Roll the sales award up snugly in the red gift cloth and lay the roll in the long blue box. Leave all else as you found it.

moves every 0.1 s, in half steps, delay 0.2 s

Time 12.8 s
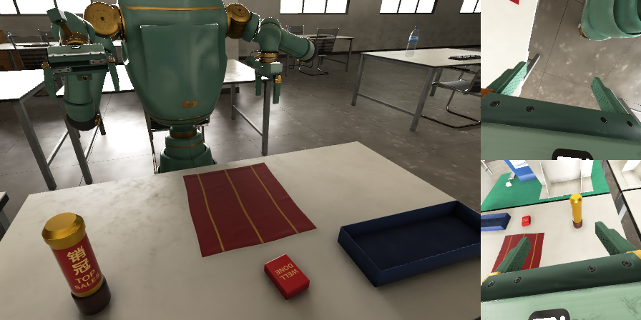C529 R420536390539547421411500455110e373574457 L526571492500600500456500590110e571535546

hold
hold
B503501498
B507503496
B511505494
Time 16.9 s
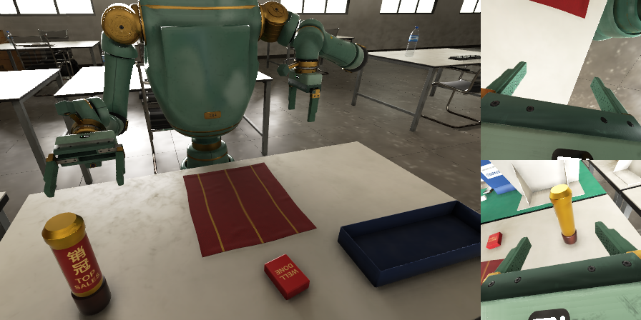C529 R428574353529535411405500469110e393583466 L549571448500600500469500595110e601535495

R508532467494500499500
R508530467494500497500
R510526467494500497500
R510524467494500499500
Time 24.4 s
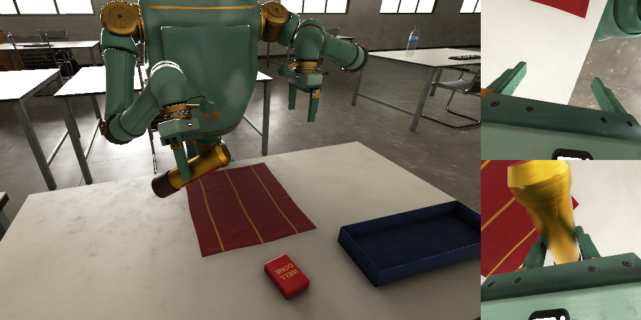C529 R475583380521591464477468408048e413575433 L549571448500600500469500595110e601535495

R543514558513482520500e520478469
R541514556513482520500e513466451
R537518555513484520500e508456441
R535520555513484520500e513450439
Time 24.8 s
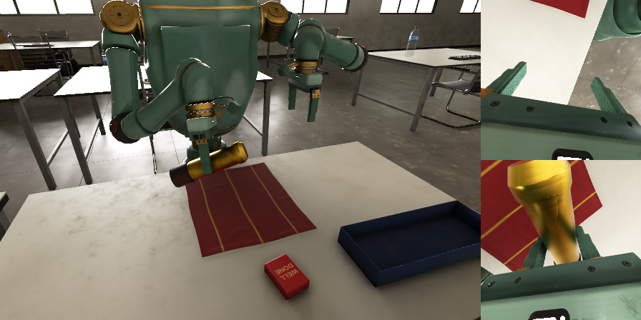C529 R483586392510596473493473404048e420573430 L549571448500600500469500595110e601535495

R534520551513484520500e524448445
R533520546511484520500e532448455
R527520541511484520500e538454466
R522522538513484520500e541462477
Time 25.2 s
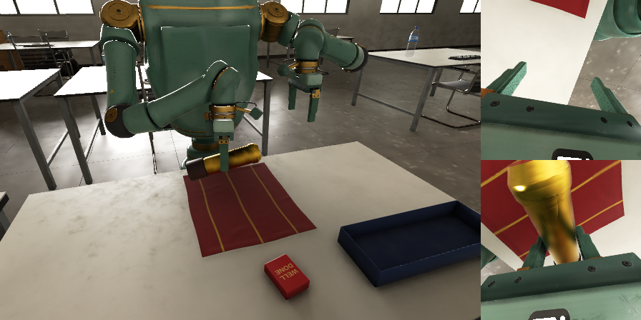C529 R491591403498598481509481402048e424563418 L549571448500600500469500595110e601535495

R519524532513484520500e541468485
R514524525511484520500e538472490
R507524517511486518500e532476491
R502526513509486516500e527482495
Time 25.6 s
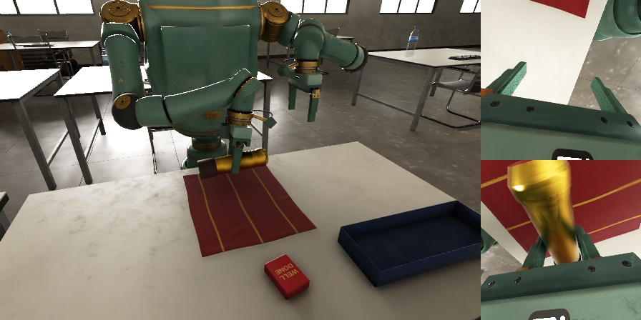C529 R496596411484598488523492403048e432555413 L549571448500600500469500595110e601535495

R499534506504492511500e515498505
R500544502501498504500e503518517
R499540504
R500528502
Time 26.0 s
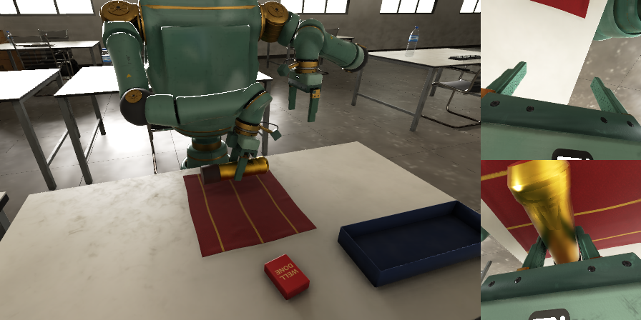C529 R497604412474596491531500405048e438552413 L549571448500600500469500595110e601535495

R502514502
hold
hold
hold
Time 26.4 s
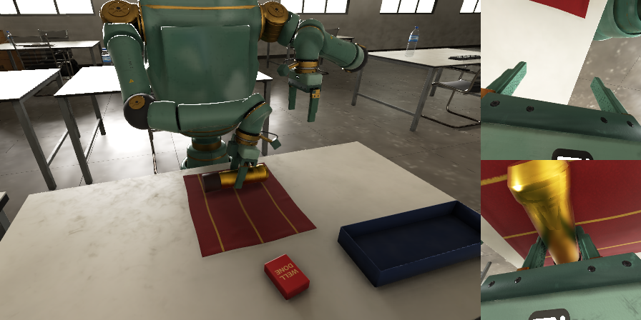C529 R497609413474596492531500405048e438556416 L549571448500600500469500595110e601535495

hold
hold
R498498500
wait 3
R498498500
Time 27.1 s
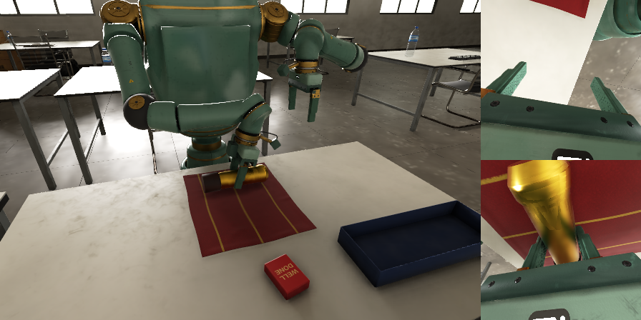C529 R497609413474596492531500405048e438556416 L549571448500600500469500595110e601535495

R498500500
R498502500
R500504500
R500506500
R500506500
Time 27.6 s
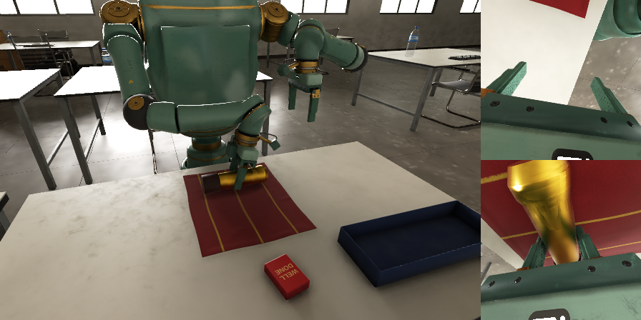C529 R496610413474596492531500405048e438557416 L549571448500600500469500595110e601535495

hold
R500500500
hold
hold
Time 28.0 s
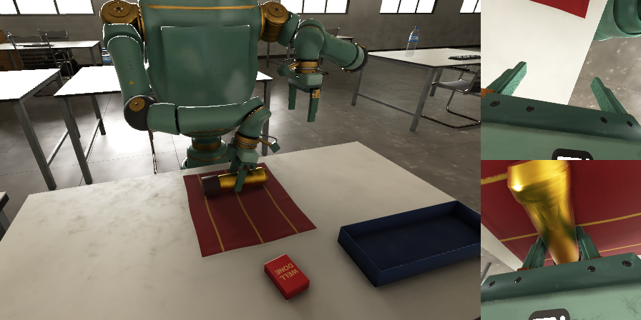C529 R496612412474596492531500405048e438557417 L549571448500600500469500595110e601535495

R500498502
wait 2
R500500500
R500502500
R500502500
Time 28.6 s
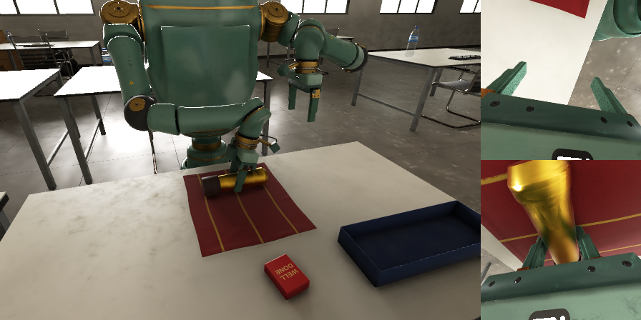C529 R496612412474596492531500405048e438558417 L549571448500600500469500595110e601535495

R500504500
hold
hold
R498504502500500498514
R498504502500500498518
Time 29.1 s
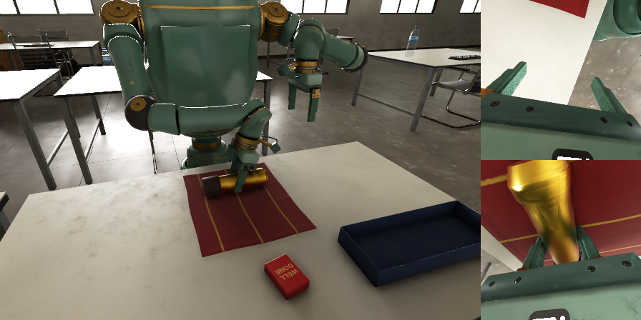C529 R497612412474596491531500405048e438558417 L549571449500600500469500595110e601535495

R498502500
R498498500500500500509
hold
hold
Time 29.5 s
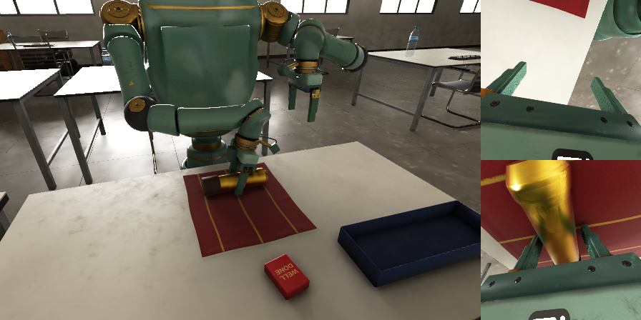C529 R496613412475596492531500405075e438558418 L549571448500600500469500595110e601535495

R500498500
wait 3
R500492502
R500484502
R500474500
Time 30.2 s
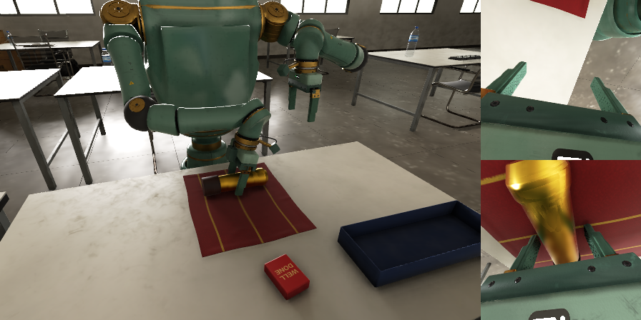C529 R496612412475596492531500405075e438558417 L549571448500600500469500595110e601535495

R500466500
R500460500
R500458502
R498460502 L492502499
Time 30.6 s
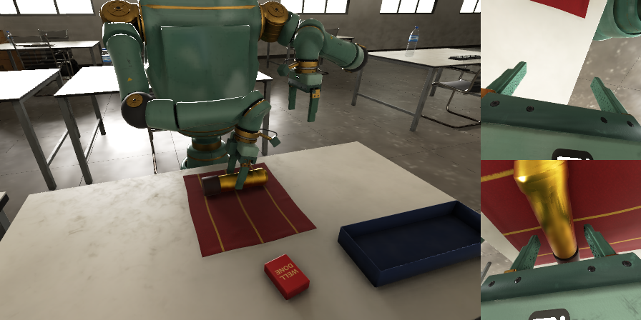C529 R496606412475596492531500405075e438555415 L549571448500600500469500595110e601535495

R498464500 L482504497500500500492
R500474500 L472508497
R500484500500500498496 L464514496500500500486
R493490507501500496500 L454518494
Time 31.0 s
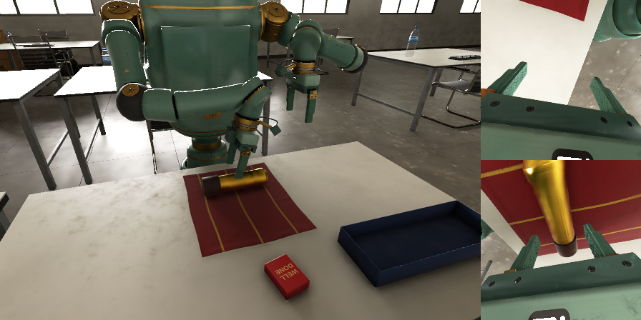C529 R496598412475596491531499405075e438548410 L546572448500600500469500595102e600536493

R486492512501500494497 L448520493500500500492
R479494517503500494500 L448522493
R470496519503500494497 L450524493500500500492e468532464
R465496524503500492500 L455526492
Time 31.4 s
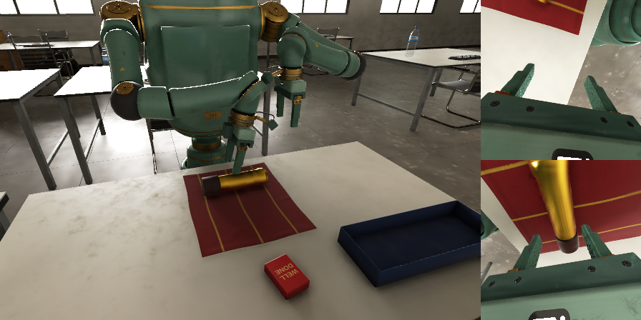C529 R494596414478597492531499405068e435547408 L537576446501600501469500595086e596540485

R460496530503500492497 L457526492500500500493
R460496530503500494500 L460528495
R463498528503500494496 L463530493498500502492
R465500524503500492500 L463530493
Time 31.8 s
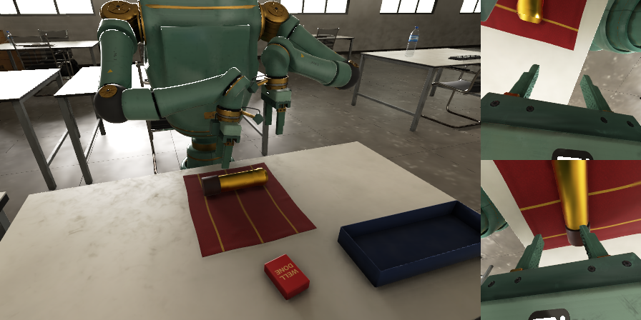C529 R486595419484598494531499405062e426548407 L527582444501600501469500595071e589546477

R468504523503500492495 L465530494500500500492
R466510522503500492500e454528516 L468532494e468536496
R468516521504500490496e449534524 L472534495500500500492
R470524519504500490500e448536530 L476536496
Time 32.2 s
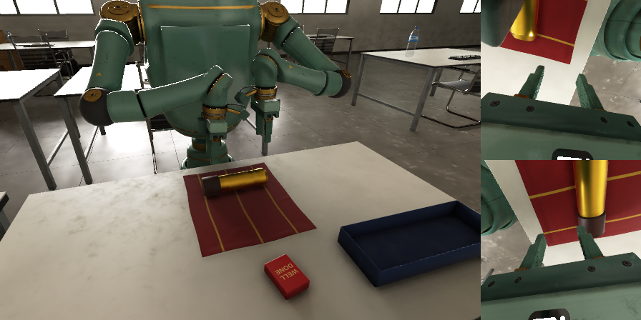C529 R479596425489599496531499405053e417550407 L519589443501600501469500595055e582552474

R475526516504500490497 L479536494
R484528511503500492500 L481538495
R493528505501500492500 L481542495
R498530502 L482546497
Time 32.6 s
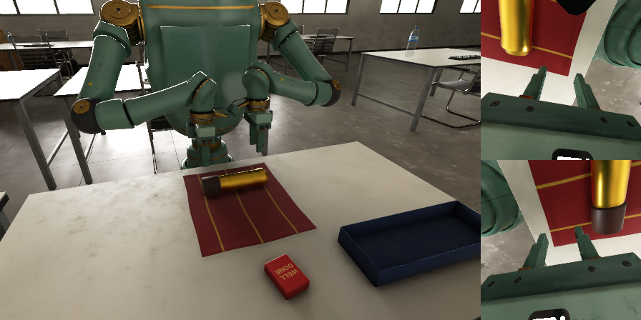C529 R473601428497600499531500405046e406558413 L514597442501600501469499595047e575560475

R498532500 L484546497498500502503e471538529
R500532500 L486542498e472534530
R500528500 L490536498500500500496e476526522
R500522500 L494526497
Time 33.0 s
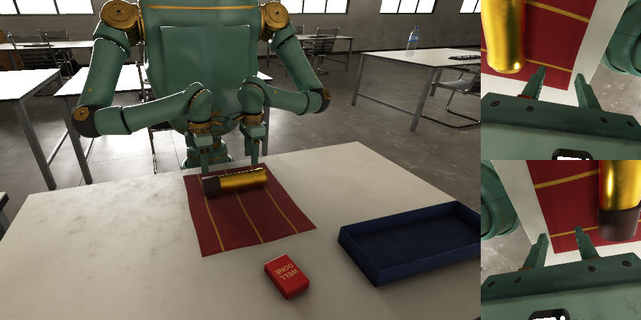C529 R472608428499600499531500405046e402563419 L510607441500600501469499595050e569568480

R500514500 L496518497
R502508502 L498508500
L500502502
hold
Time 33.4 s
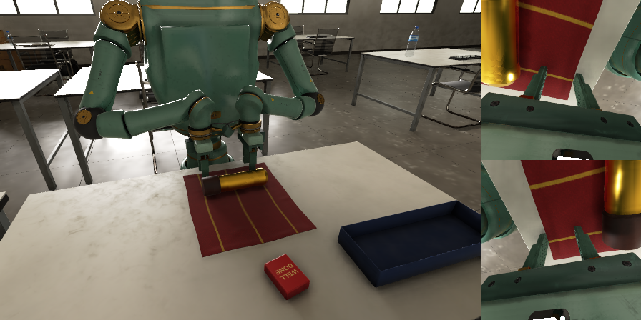C529 R472612428499600499531500405046e401566422 L509613440500600501469499595046e565572483

hold
L500500500
R500500498 L498504498
R500504498 L498506498
R500506498 L500506498
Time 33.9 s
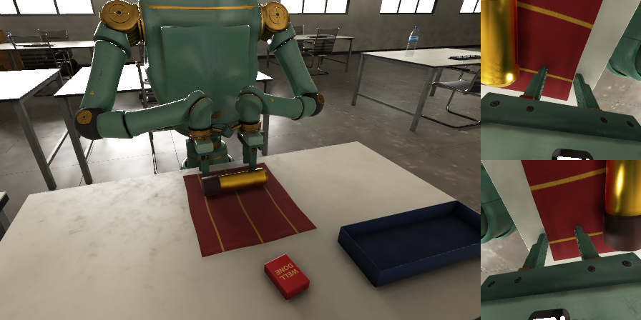C529 R473613429499600499531500405046e401566422 L509613440500600501469499595046e565572483

R502506498 L500506498
R502506498 L500506498
R500506498 L498504498
R500504500 L498504500
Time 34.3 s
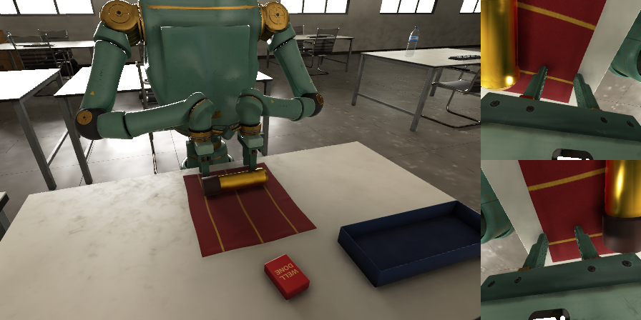C529 R473614428499600499531500405046e401566422 L509614439500600501469499595046e564573484

L500502500
hold
hold
hold
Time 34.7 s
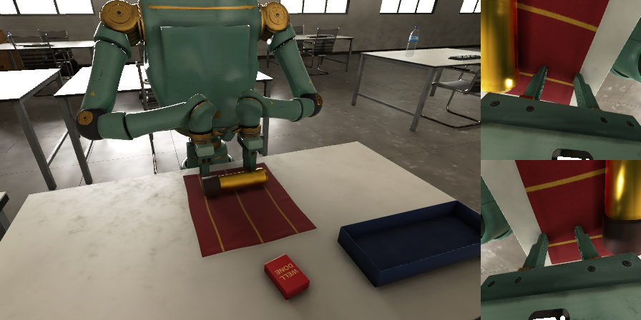C529 R473615428499600499531500405046e401567423 L509615439500600501469499595046e564573484

R501498496 L500498498
R503498492 L501500494
R503502494 L501502494
R500504500 L500504498
hold
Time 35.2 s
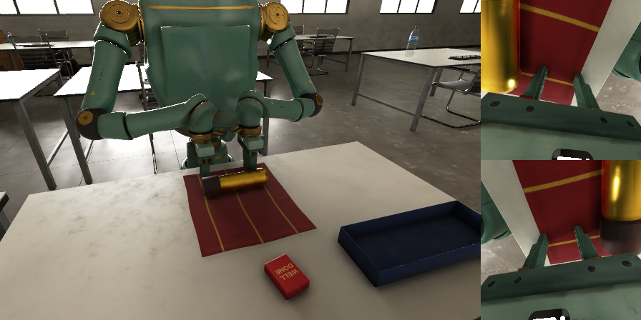C529 R473615427499600499531500405046e401567422 L509615438500600501469499595046e564573484

R500504500
hold
hold
R500502498500500500494 L502504498500500500494
R501500494 L503502496
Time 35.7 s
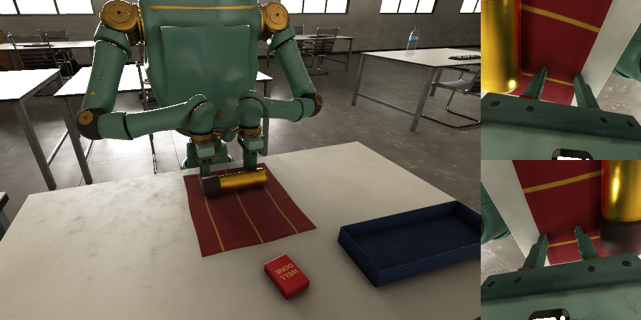C529 R473615427499600500531500405046e402567422 L509615438500600501469499595046e564573484

R501500492500500500495 L503502494500500500495
R503500494 L503502494
R503500496498500500495 L503502494498500500495
R503502494 L503502494
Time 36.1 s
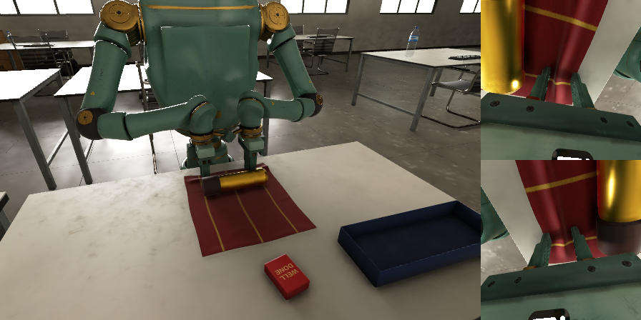C529 R474615426499600500531500405035e402566422 L510615437500600501469499595035e564573483

R501502494500500500494 L501502494500500500494
R501502494 L501502494
R501502494500500500495 L501502494500500498495
R501502494 L501502494
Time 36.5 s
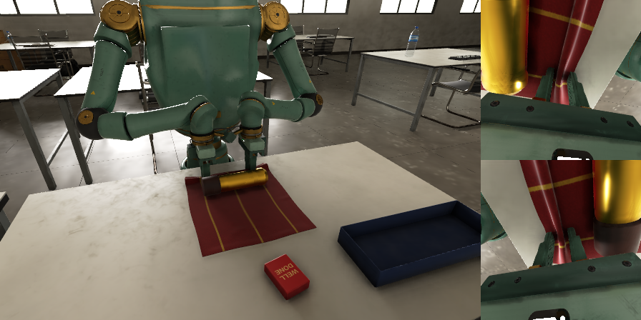C529 R474615425499600500531500405024e402566422 L510615436500600501470499595025e564573483

R501502494500500500495 L503502494500500500495
R503500494 L505502495
R503500494500500500495 L505502495498498500495
R501502496 L503502494
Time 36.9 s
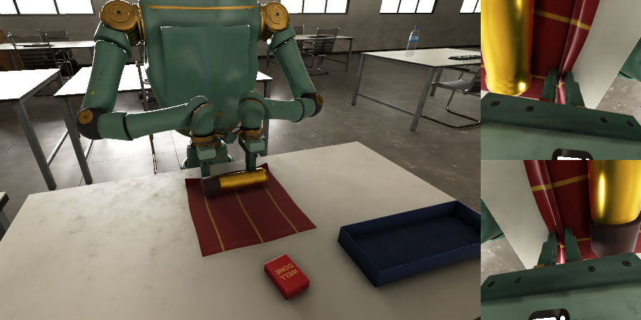C529 R474615424499600500531500405014e402566421 L510615435500600501470499595015e563572482

R501502496498500500497e501506506 L503502494500500500497
R501502494 L503502494
L502502498500500500505
hold
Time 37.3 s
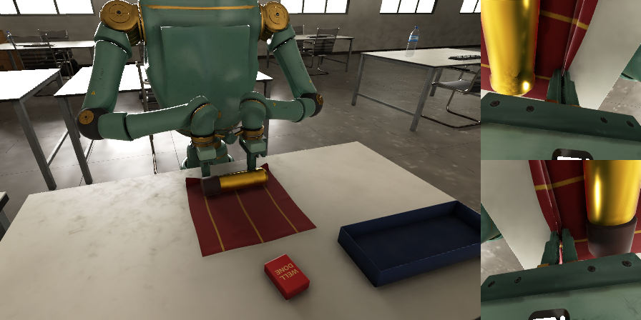C529 R475615423499600499531500405007e403566422 L511615434500600500469500595003e563572482

R498502500500500500497 L500502500500500500497
hold
hold
hold
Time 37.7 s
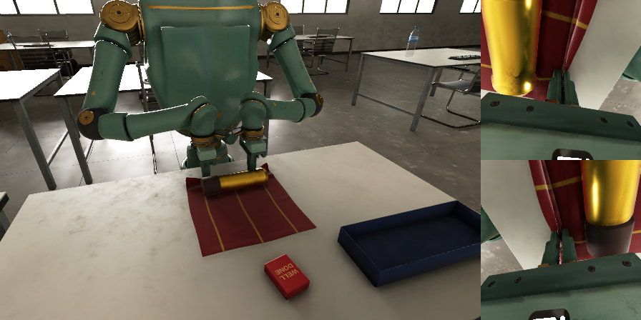C529 R475615422499600499531500405006e403566422 L511615434500600500469500595002e564572482

hold
L502502500500500498504
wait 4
R500500500 L500500500
R500498498 L500498500
R500492498 L500492500
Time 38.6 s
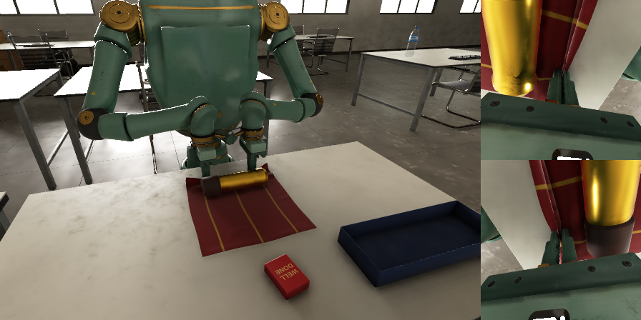C529 R475615422500600499531500405006e403566422 L511615434500600501469500595002e563572481

R500486498500500500504 L502486498
R500484498 L503484496
R501482496 L501482496
R501482496502500500500 L501482496
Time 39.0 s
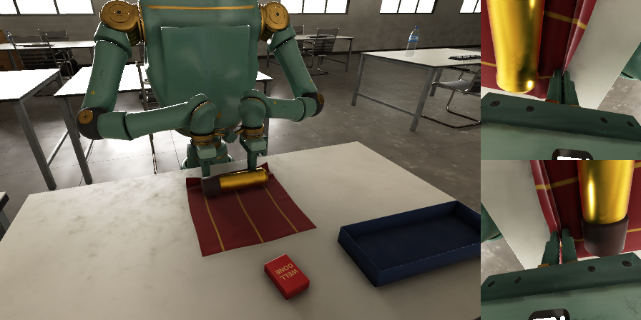C529 R475613422499600499531500405006e403566421 L511613433501600500469500595002e564571480

R501482496504500503500 L501482496502500500500e502494490
R501482496506500503500 L501482494506500503500e500492488
R501482494506500501500 L503482494506500503500
R501484492508500501500 L503484492506500501500
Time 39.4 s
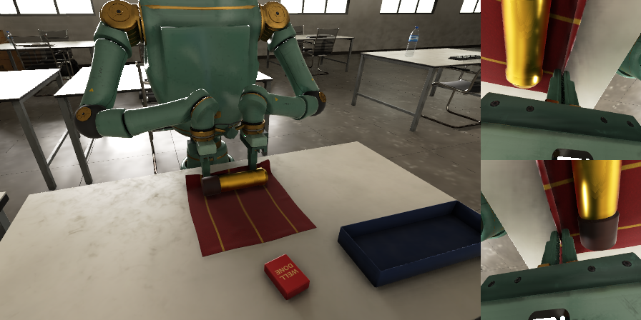C529 R475609421498600501531502405006e404563418 L511610432500600502469499595002e565570478

R503486492508500503500 L503486492508500501500
R504486490508500503500 L504486490510500504500
R504488489508500503500 L504486490510500504500
R504488489508500501500 L504486489508500503500
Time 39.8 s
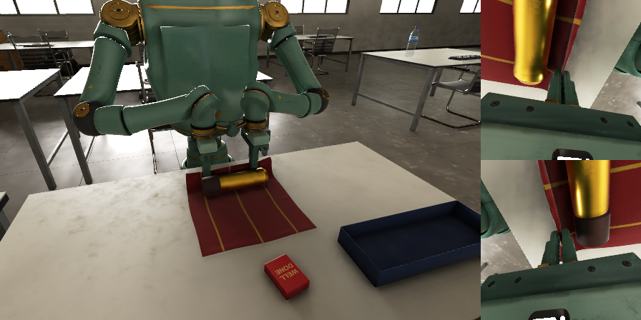C529 R476606419497600507531507405006e405560415 L512606430498600507469493595002e566567474

R504490489508500501500 L502488488508500503500
R504490489508500503500 L502490488508500501500
R504490487510500504500 L504490487508500501500
R504490487508500501500 L504490487508500503500
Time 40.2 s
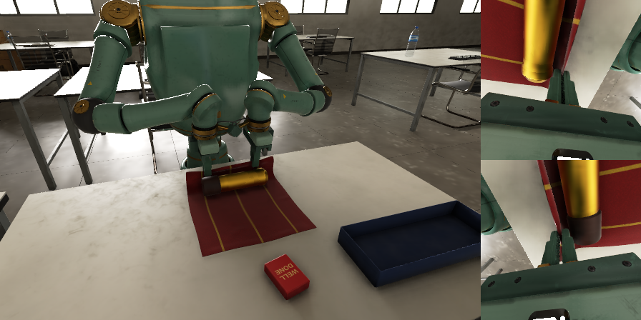C529 R477604416495599513531514406006e407558413 L513604428496599513470486594002e566564470

R502490488508500501500 L504490487510500504500
R502490488508500503500 L504490487510500504500
R504492487508500503500 L504490487508500503500
R504494487508500503500 L505492485508500501500
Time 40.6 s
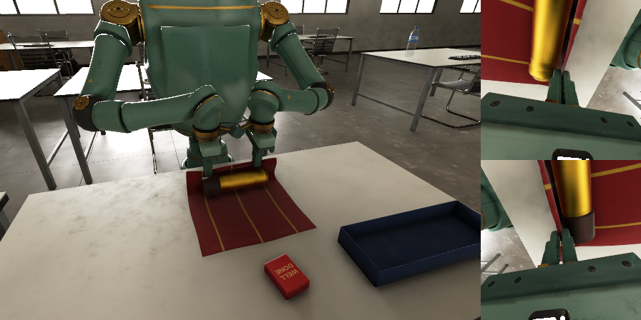C529 R478601413493598519530520407006e409555411 L514602425494598520470479593002e566561466

R504492487508500501500 L505494485508500501500
R504492487510500502500 L504494487508500503500
R505494485510500504500 L504496489510500504500
R505496485508500503500 L504496487510500502500
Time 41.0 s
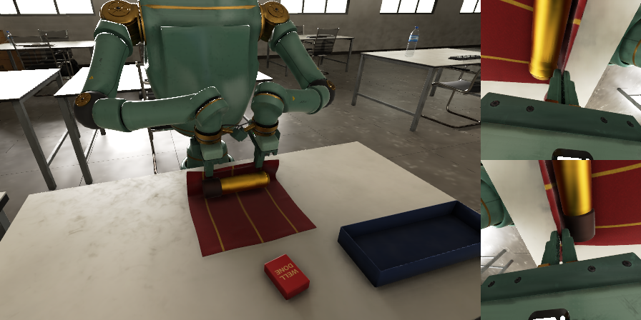C529 R479600410491596525530527408006e412553409 L515600421492596526471473592002e566558462

R505496485508500501500 L505496485508500501500
R505496485508500501500e516498499 L504496487508500503500
R505496485508500503500 L504496487510500504500
R502498486510500504500 L505498485510500504500
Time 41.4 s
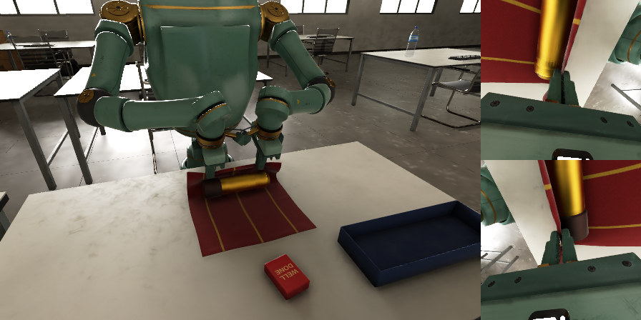C529 R480599407489594532529534411006e415551407 L516600418490594532471466590002e564555459

R503498484510500504500 L505498485510500504500e495482481
R505500485510500504500 L505498485510500502500
R507500485508500503500 L507498485508498501500
R505498485508500503500 L507500485510500504500
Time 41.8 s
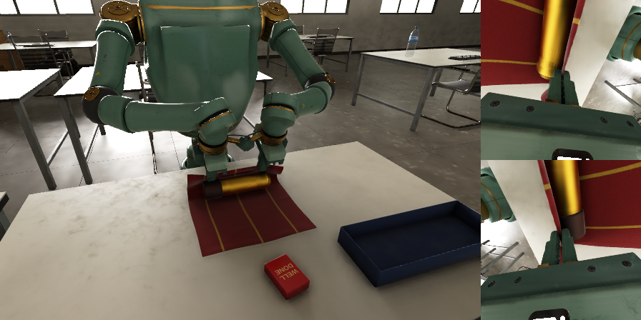C529 R481599403486591539528541413006e419549406 L517599415487591540472459587002e563552455

R505498485510500502500 L505500485510500504500
R505500485510500502500 L505500485510500502500
R504500487510500504500 L505500485510500502500
R504502489510500504500 L504500487510500504500
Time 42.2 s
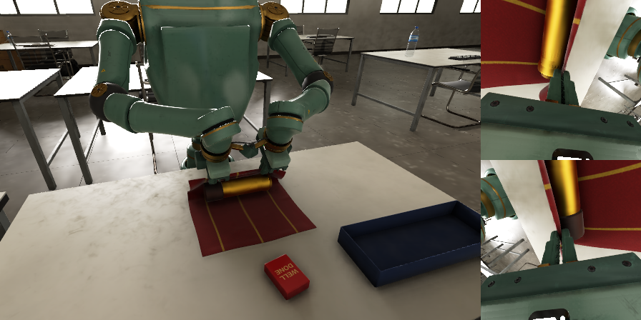C529 R482599400484588546527548417006e424547406 L518600411485587546473451583002e560549451

R504502489510500504500 L504502489510500504500
R504502489508500503500 L504502489508500501500
R502502490506500503500 L501502492508500501500e483482483
R501502494506500501500 L501502494
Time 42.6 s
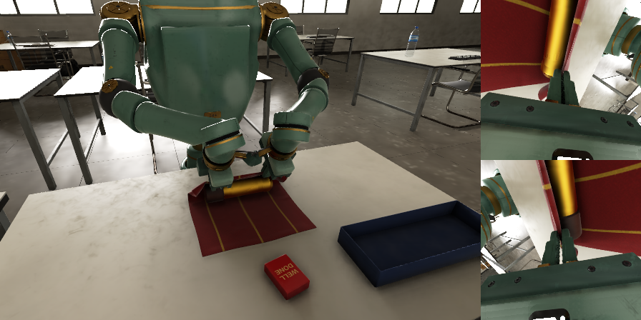C529 R483600397482583552526555421006e431545406 L519600408483583553474444579002e555547447

R503502496 L501500494502500502500
L502500498502500502500
hold
hold
